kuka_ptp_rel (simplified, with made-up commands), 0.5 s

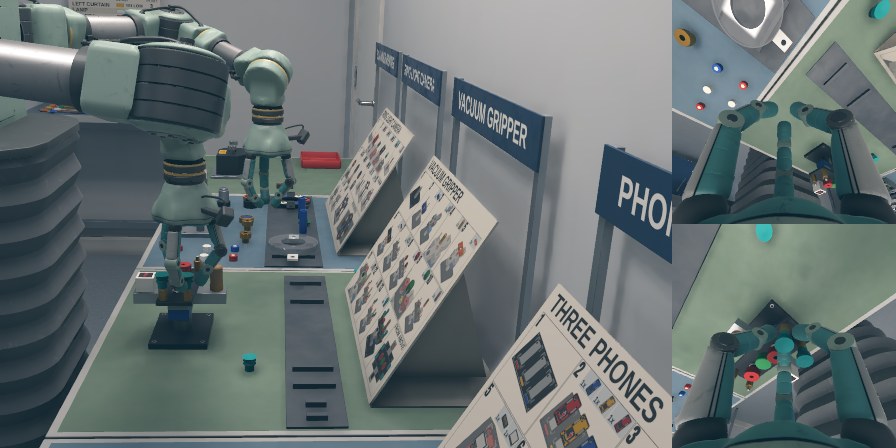R joints 87 18 -106 118 -128 91 62, 372 -29 120, 0 0 -100, -97 -24 0, 22, tips 0 -19 147, 17 10 146, -15 9 147. L joints 91 55 -104 102 -120 92 -2, 484 326 150, 0 0 -100, 93 -36 0, 17, tips 0 17 147, 14 -8 147, -15 -8 146. Torso joints 479. Base. Camera 504 -1087 523, 8 96 -28, 100 -7 4

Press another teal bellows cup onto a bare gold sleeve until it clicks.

R: PTP_REL {A1 3.72, A2 3.51, A3 2.66, A4 1.93, A5 3.81, A6 2.38, A7 -0.19}
R: GRIP(25.8)
R: SET_thumb({thumb_x 0.0, thumb_y -1.2, thumb_z 0.1})
R: SET_middle({middle_x -2.5, middle_y 1.4, middle_z 0.1})
L: PTP_REL {A1 0.02, A2 0.01, A3 0.00, A4 0.08, A5 -0.03, A6 0.01, A7 0.07}
L: GRIP(17.2)
